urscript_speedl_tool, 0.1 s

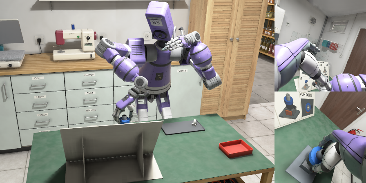R -59 734 1370, 0 100 1, -91 0 -42, 51, tips 15 12 124, 24 78 125, 6 78 125, -10 42 56. L 159 363 1502, -87 41 -28, -8 44 90, 96, tips 15 12 123, 21 -106 124, 4 -106 125, -13 -107 122. Base. Camera 1650, 1 38 92, 100 -2 0

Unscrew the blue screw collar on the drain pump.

speedl(in_tool([0.007, -0.004, 0.002, 0.02, 0.01, -1.98]), a=5) # right
rq_move(158) # right
set_thumb([0.000, 0.000, 0.000]) # right
set_index([0.000, 0.000, 0.000]) # right
set_middle([0.000, 0.000, 0.000]) # right
set_ring([0.000, 0.000, 0.000]) # right
speedl(in_tool([0.000, 0.000, 0.000, 0.00, 0.00, 0.00]), a=5) # left
rq_move(0) # left
set_thumb([0.000, 0.000, 0.000]) # left
set_index([0.000, 0.000, 0.000]) # left
set_middle([0.000, 0.000, 0.000]) # left
set_ring([0.000, 0.000, 0.000]) # left
set_base([0.000, 0.000, 0.00])
